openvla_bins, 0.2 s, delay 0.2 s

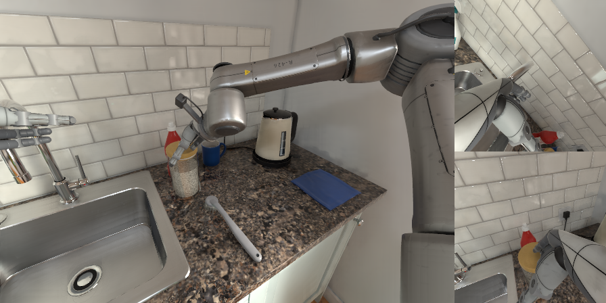R -145 -5 555, -67 64 38, 5 -47 88, 71, tips 9 -10 133, 12 109 135, 7 47 80, -11 43 71. L -345 -58 380, 49 -17 85, 85 -9 -51, 104, tips 9 10 133, 25 -112 135, 7 -113 135, -11 -113 131. Camera 466, 0 -88 -48

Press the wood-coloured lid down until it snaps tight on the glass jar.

160 111 132 131 121 139 180 128 128 128 131 129 128 128 128 128 128 128 128 128 128 127 128 128 128 255 128 128 128 128 128 128 128 128 128 128 128 128
